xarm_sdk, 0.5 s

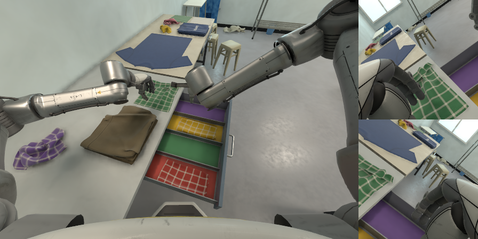R 639 -66 953, 11 3 -99, 97 -21 10, 36, tips 14 24 134, 25 77 135, 7 77 135, -11 78 131. L 656 154 954, 8 -10 -99, -93 36 -11, 37, tips 14 -24 134, 25 -77 135, 7 -77 135, -11 -78 131. Base. Head 0 52. Camera 131 1 1413, 62 0 -79, 0 -100 0
right.set_servo_cartesian([639.4, -65.9, 952.9, 174.1, -2.9, 78.1])
right.set_gripper_position(297)
right.move_thumb(14.2, 24.3, 134.2)
right.move_index(24.6, 76.7, 135.3)
right.move_middle(6.9, 76.7, 135.3)
right.move_ring(-11.3, 77.6, 131.3)
left.set_servo_cartesian([655.8, 153.8, 954.3, -173.6, -3.7, -111.7])
left.set_gripper_position(299)
left.move_thumb(14.2, -24.2, 134.4)
left.move_index(24.9, -76.9, 135.2)
left.move_middle(6.6, -76.9, 135.3)
left.move_ring(-11.3, -77.5, 131.3)
base.move(0.0, 0.0, 0.0)
head.move(-0.1, 51.6)

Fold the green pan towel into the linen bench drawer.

right.set_servo_cartesian([655.4, -50.9, 951.2, 174.1, -3.0, 78.1])
right.set_gripper_position(293)
right.move_thumb(13.9, 24.3, 134.2)
right.move_middle(6.9, 76.8, 135.2)
right.move_ring(-11.2, 77.7, 131.2)
left.set_servo_cartesian([677.4, 164.0, 953.5, -173.7, -3.7, -111.7])
left.move_thumb(13.9, -24.2, 134.3)
left.move_middle(6.6, -76.8, 135.3)
left.move_ring(-11.3, -77.4, 131.2)
